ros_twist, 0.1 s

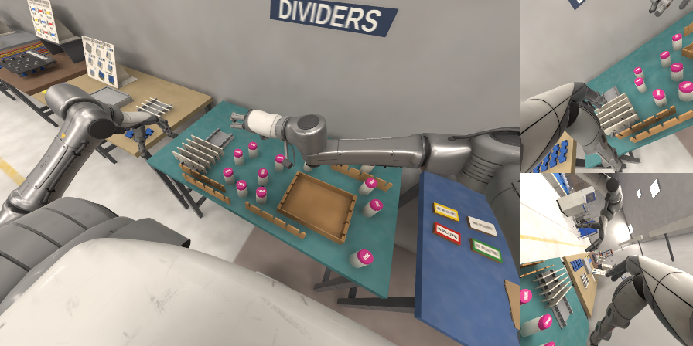R 532 253 346, 49 51 -71, -24 86 45, 104, tips 9 -10 133, 26 112 135, 6 113 135, -10 44 71. L 385 547 302, 0 0 -100, -100 0 0, 104, tips 9 10 133, 25 -112 135, 7 -113 135, -11 -113 131. Base. Camera 122 34 735, 54 24 -81, 41 -91 0

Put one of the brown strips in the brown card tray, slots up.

right_twist: {linear: {x: 0.028, y: -0.083, z: -0.152}, angular: {x: 0.03, y: 1.47, z: -1.46}}
right_gripper: {position: 0.104}
right_thumb: {thumb_x: 0.000, thumb_y: 0.000, thumb_z: 0.000}
right_index: {index_x: 0.000, index_y: 0.000, index_z: 0.000}
right_middle: {middle_x: 0.000, middle_y: 0.000, middle_z: 0.000}
right_ring: {ring_x: 0.000, ring_y: 0.000, ring_z: 0.000}
left_twist: {linear: {x: 0.000, y: 0.000, z: 0.000}, angular: {x: 0.00, y: 0.00, z: 0.00}}
left_gripper: {position: 0.104}
left_thumb: {thumb_x: 0.000, thumb_y: 0.000, thumb_z: 0.000}
left_index: {index_x: 0.000, index_y: 0.000, index_z: 0.000}
left_middle: {middle_x: 0.000, middle_y: 0.000, middle_z: 0.000}
left_ring: {ring_x: 0.000, ring_y: 0.000, ring_z: 0.000}
cmd_vel: {linear: {x: 0.000, y: 0.000}, angular: {z: 0.00}}
